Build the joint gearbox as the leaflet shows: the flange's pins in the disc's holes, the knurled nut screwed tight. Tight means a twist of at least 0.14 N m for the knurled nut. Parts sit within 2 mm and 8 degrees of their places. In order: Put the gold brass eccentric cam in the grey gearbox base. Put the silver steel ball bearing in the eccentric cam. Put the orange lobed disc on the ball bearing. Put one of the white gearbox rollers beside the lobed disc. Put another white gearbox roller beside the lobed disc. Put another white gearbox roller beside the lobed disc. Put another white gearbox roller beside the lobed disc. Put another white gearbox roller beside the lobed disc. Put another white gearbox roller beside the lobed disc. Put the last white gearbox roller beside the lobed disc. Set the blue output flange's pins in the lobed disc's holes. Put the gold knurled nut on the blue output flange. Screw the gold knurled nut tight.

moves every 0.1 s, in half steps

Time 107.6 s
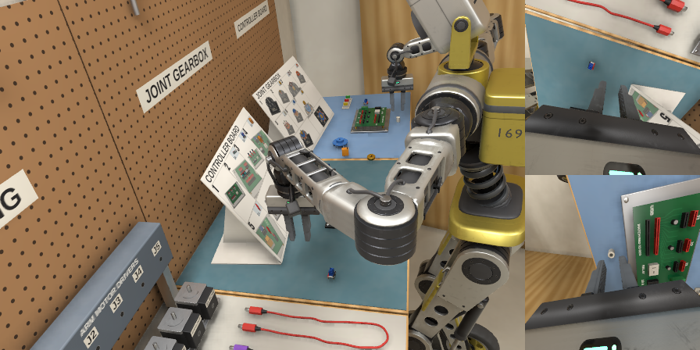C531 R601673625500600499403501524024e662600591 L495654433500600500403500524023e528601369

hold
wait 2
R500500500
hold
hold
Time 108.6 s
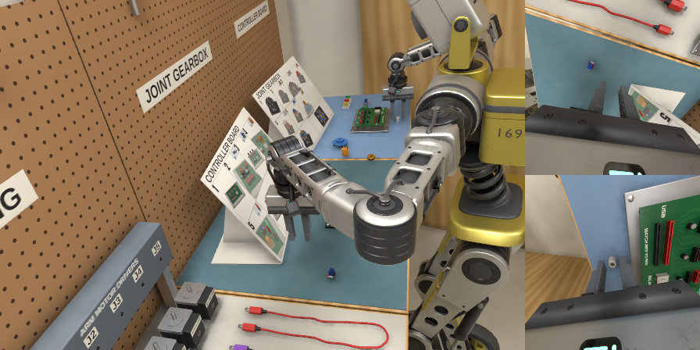C531 R601681624500600500403500524024e661601592 L495654433500600500403500524023e528601369

hold
hold
R500500500500500500476
hold
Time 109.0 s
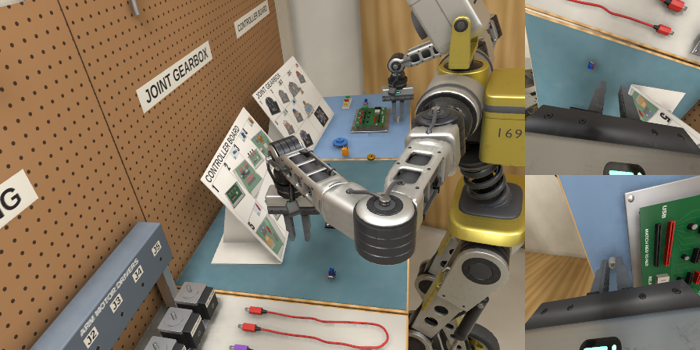C531 R601681624500600500403500525012e661601592 L495654433500600500403500524023e528601369

hold
hold
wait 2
R498454497
R493412488e523498487
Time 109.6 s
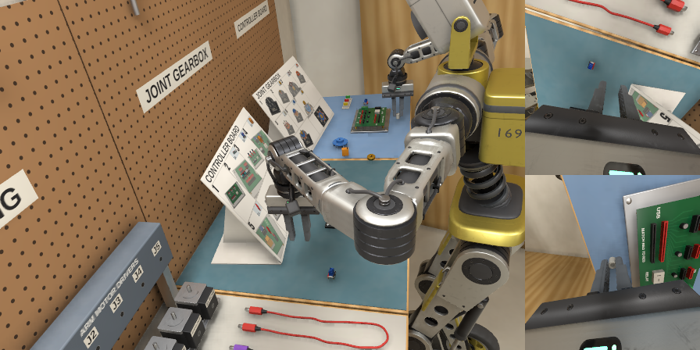C531 R601674624500600500403500525012e662601592 L495654433500600500403500524023e528601369

R480410461500494500500e517500490 L499500498
R465432435500486500500e504500500
R453458417500484500500e491500508
R447480406497484499500
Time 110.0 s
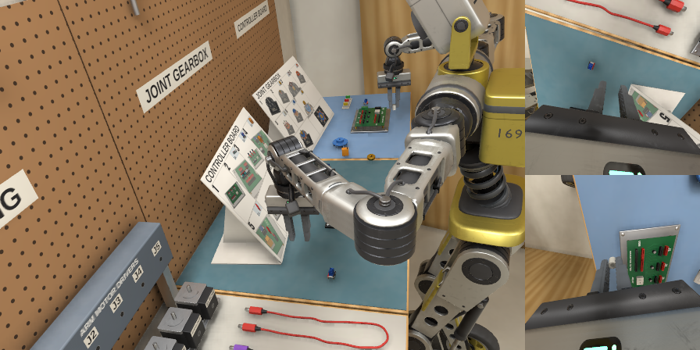C531 R593662609500600501401500516012e663601591 L495654433500600500403500524023e527601369

R445490403497482499500
R445490403498482501500
R446490404498484501500
R446490404500484500500
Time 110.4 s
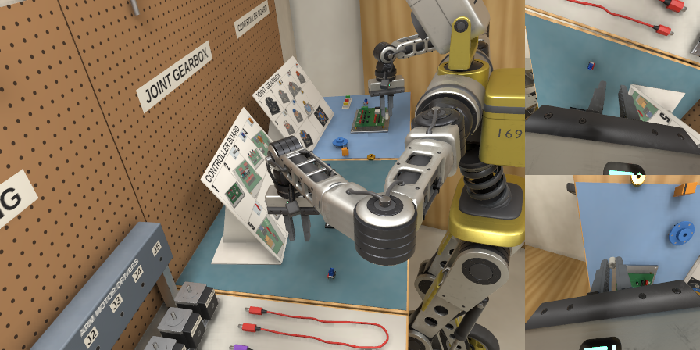C531 R581659588500600500400500503012e654602596 L495654433500600500403500524023e528601369

R446490404500482500500e421502531
R447490403497482499500e410498528
R446488404498482501500e398496523
R446490404500484500500
